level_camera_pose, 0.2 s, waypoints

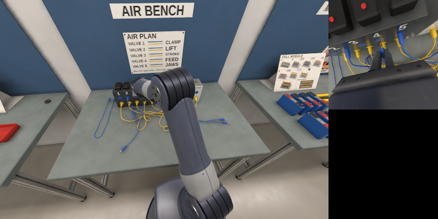R -144 545 622, -7 87 50, 99 0 13, 13. Base. Camera 657, 0 72 69, 100 0 0
R464636405493587550599500513013 B500500500

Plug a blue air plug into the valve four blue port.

R464637407494587549599500511000
